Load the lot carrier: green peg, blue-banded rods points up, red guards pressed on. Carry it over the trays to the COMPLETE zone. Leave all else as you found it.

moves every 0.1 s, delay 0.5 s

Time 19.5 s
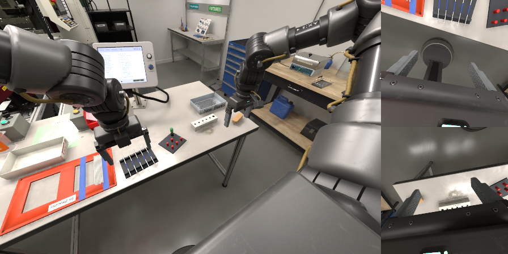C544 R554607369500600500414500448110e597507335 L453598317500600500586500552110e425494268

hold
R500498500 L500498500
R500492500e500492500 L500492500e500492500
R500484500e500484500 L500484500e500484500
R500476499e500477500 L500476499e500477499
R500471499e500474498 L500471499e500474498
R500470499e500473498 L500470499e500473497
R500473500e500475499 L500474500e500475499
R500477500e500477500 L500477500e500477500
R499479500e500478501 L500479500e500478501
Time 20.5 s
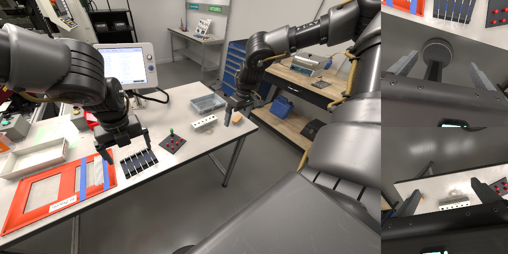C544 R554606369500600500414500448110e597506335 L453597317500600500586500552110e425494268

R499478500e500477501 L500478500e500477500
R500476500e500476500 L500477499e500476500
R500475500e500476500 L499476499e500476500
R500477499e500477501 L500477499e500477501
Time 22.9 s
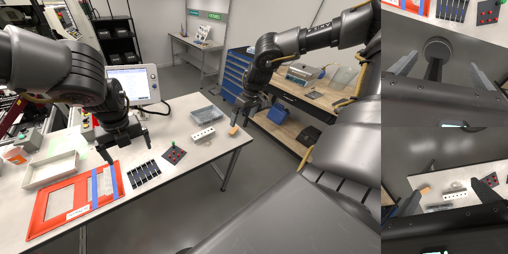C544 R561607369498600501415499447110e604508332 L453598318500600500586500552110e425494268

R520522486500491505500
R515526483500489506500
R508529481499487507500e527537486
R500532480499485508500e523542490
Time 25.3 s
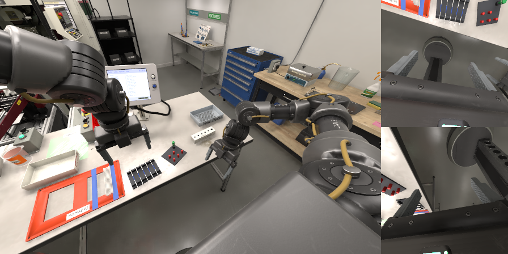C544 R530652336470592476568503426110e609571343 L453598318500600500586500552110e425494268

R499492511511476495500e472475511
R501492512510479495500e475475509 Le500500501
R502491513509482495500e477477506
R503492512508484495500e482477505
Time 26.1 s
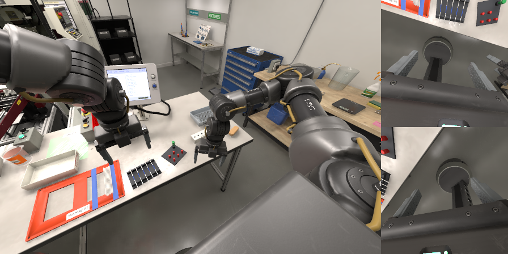C544 R523647341491599489600509496110e584555356 L453598318500600500586500552110e425494268

R501497503e497495500
hold
hold
R500500500500500500500
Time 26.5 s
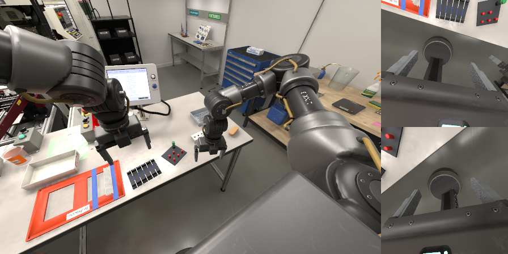C544 R524644345498600497599502516110e578548358 L454598318500600500586500552110e425494268

hold
hold
B504500508
B513500524
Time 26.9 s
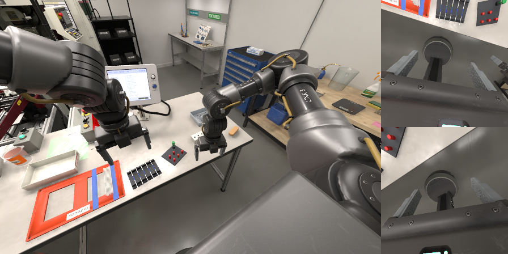C544 R524644347500600500598500521110e577546358 L454598318500600500586500552110e425495269

R497500501 B523501543
L494502503 B530501554
B531502556
B527501549
B518501534
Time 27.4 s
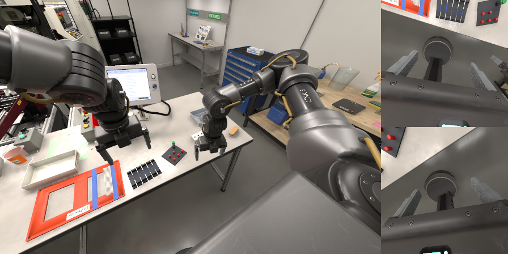C544 R524644347500600500598500521110e576546358 L453598318500600500586500552110e425494269

B509500512
R508497494 L509496493 B512500489
B524499468
B537499454
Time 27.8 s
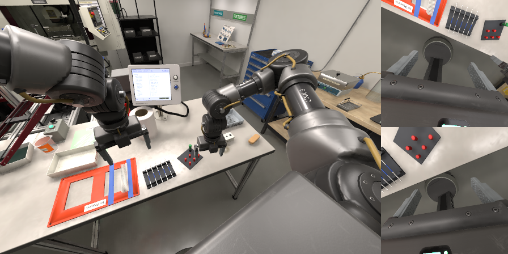C544 R524644347500600500598500521110e577546357 L453598317500600500586500552110e426494268

R498505508 L496505511 B541498452
R495505509 B535499459
B522500475
hold
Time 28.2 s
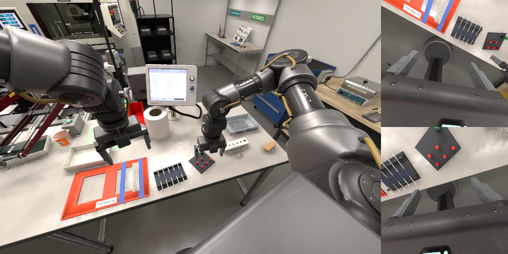C544 R524643347500600500598500521110e577546359 L454598318500600500586500552110e426494269

R505494486 L507494483
hold
hold
hold
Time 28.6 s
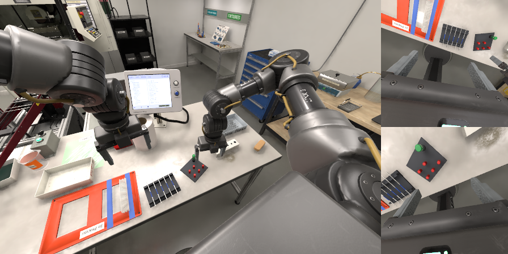C545 R525644346500600499598500521110e579546355 L454599317500600499586500552110e427494266

hold
hold
hold
hold
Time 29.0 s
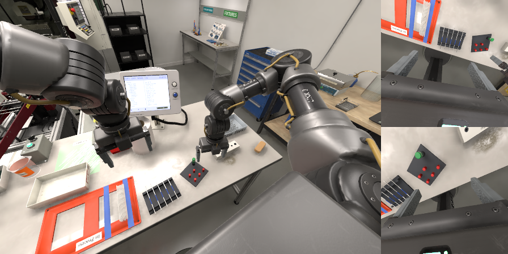C545 R527644343500600500598500521110e581545353 L456598314500600500586500551110e428492262

hold
hold
R497499497501493500477 L488498488500495500500 B500500500
R489503504502484500460 L471502485500490500500
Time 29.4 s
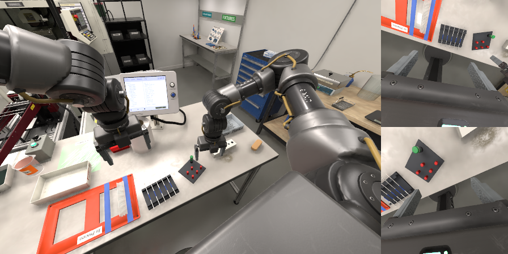C544 R524643347500600500598500521110e575546360 L453597318500600500586500552110e424494271

R478508511503475501460 L455503478500486499500
R470511515504471502460 L449501469500484499500
R464514522504471502460 L448499461500483500500
R463518528504474502460e469511505 L451498458500482500500e450500468
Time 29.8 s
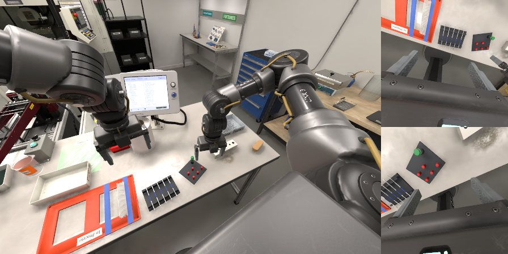C544 R524643347500600500598500521110e576546359 L453598318500600500586500552110e425494270

R469523529503480502465e473513504 L451500460500482500500e444508466
R478526524502486502500 L450501464499482500500e442514464
R488526514 L449502465499482500500e444519461
R496521506501497501500 L450501465499482500500e447522458
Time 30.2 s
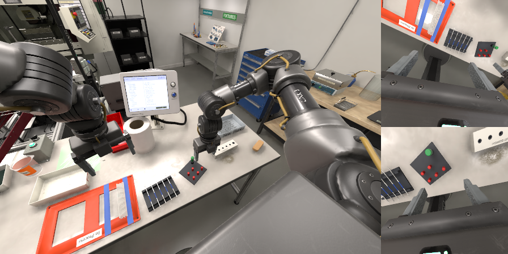C544 R518646349498600503588500547074e572547358 L440598308501600500576500565110e413492260

R501512500 L451499462500482500500e452522454
L453498460500483501500e457522452
L452498460500483501500e462521449
L450499461499482500500
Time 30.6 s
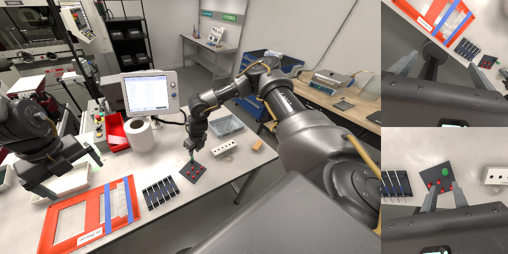C544 R506654360495600506572500570032e560552361 L421598294501600501559499581110e391494249

L449500464499482500500
L449500465499482500500
L452500468500483501500
L457500471500485501500e490513460
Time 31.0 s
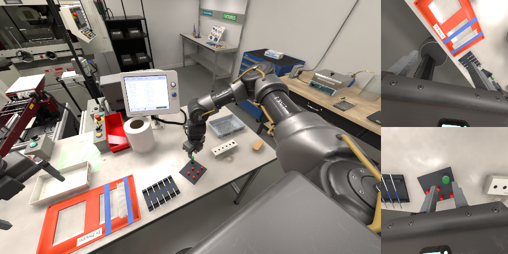C544 R505659361494600506570500572032e560556361 L402598280501600501539499592110e373502231

L466500477500489501500e495509470
L476500484499492500500
L488500492
R500501501 L496499498500498501500
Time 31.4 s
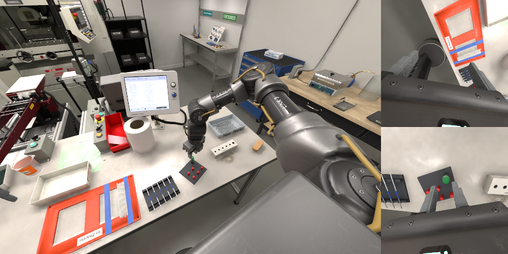C544 R505660361494600506570500572032e560556360 L383598266501600501516499599110e362510210

hold
hold
hold
R500512501
